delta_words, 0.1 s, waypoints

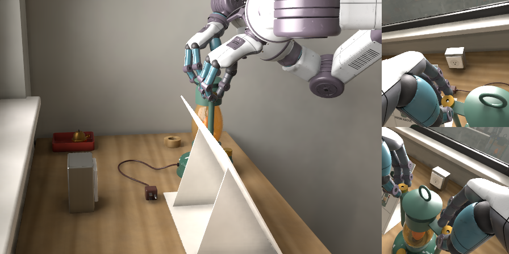R 57 337 1516, 14 96 -24, -87 0 -50, 16, tips 22 39 153, 33 72 153, 9 78 155. L 73 339 1360, -19 96 20, 74 1 68, 15, tips 20 -41 152, 34 -80 155, 9 -73 152. Base. Camera 598, 1 30 95, 100 -3 0

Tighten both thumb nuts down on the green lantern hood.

R left 1 near 3 cw 18 close 15t500512497i500499500m499493498 L left 2 up 1 near 5 cw 24 close 14t503493499i499509498m500502501 B501500500
